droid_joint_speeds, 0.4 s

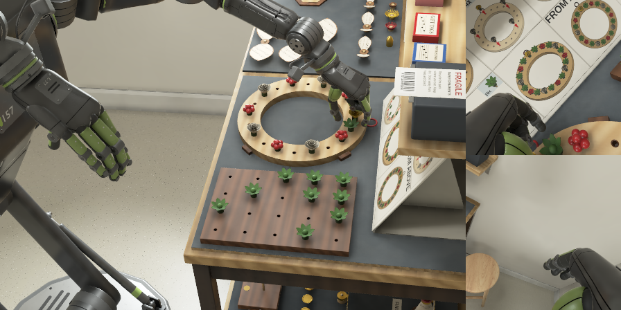R joints 106 45 -51 102 -101 115 -131, 447 -228 499, 0 0 -100, 100 0 0, 96, tips 15 -12 123, 21 106 124, 4 106 125, -13 107 122, -28 104 102. L joints 66 58 -82 65 77 -34 11, 607 444 61, 5 0 -100, -100 2 -5, 30, tips 15 -16 125, 15 -78 125, 7 -44 74, -10 -40 66, -22 -40 59. Torso joints 451. Base. Camera 1036 -837 1217, -37 63 -68, 90 43 -9

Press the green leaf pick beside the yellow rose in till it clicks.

[0.00, 0.00, 0.00, 0.00, 0.00, 0.00, 0.00, 0.00, 0.000, 0.000, 0.000, 0.000, 0.000, 0.000, 0.000, 0.000, 0.000, 0.000, 0.000, 0.000, 0.000, 0.000, 0.000, -0.07, 0.25, -0.01, 0.38, -0.19, 0.03, 0.26, 0.69, 0.000, 0.000, 0.000, 0.000, 0.000, 0.000, 0.000, 0.000, 0.000, 0.000, 0.000, 0.000, 0.001, 0.002, 0.004, 0.000, 0.000, 0.000, 0.000]
